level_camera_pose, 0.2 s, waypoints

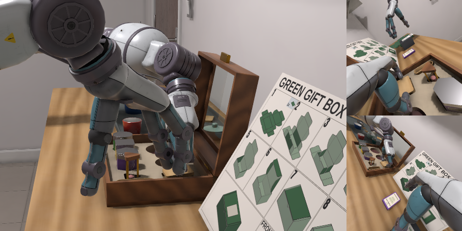R -52 259 671, 0 100 0, 74 0 67, 119, tips 21 -14 152, 30 130 154, 6 130 155. L 14 382 994, 1 99 -16, -17 16 97, 31, tips 24 -24 136, 24 -93 138, 9 -56 79. Base. Camera 423, 0 26 97, 100 -1 0
R487565418500600500574500567119t500500500i500500500m500500500 L503596498501599484483516597031t500500500i500500500m500500500 B500500500

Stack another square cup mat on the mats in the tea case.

L503596499501599484483516597016t500493498i501506498
